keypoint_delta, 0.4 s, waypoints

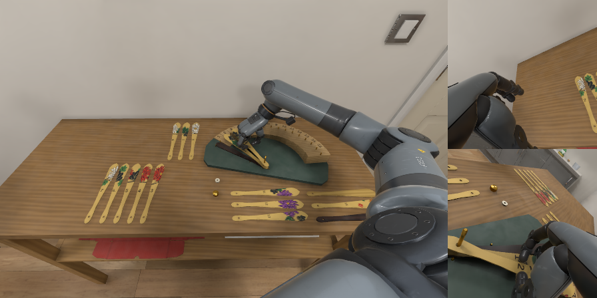R 95 534 531, 0 100 0, -96 0 -29, 6, tips 17 30 108, 25 60 109, 6 45 66, -13 42 59. L -487 274 206, 0 100 0, 42 0 -91, 96, tips 17 13 122, 29 -106 123, 6 -107 125, -18 -107 121. Base. Head -25 46. Camera 569, 0 72 70, 100 0 0

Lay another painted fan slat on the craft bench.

R500493500494501498505501502t501504499i500496498m500500500r500500500 L500500500 B500500500
